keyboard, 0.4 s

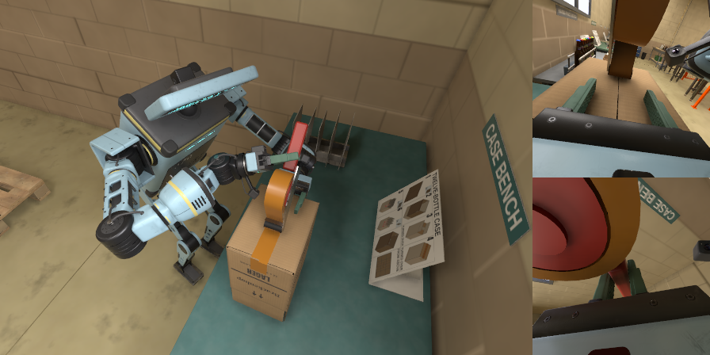R 97 547 610, 95 -30 -5, 26 70 67, 22. L 75 716 582, -37 3 -93, -93 0 37, 80. Base. Camera 1070, 3 72 70, 100 -4 0

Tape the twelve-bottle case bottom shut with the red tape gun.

R> d12 f6 w31 k3 j1 x22
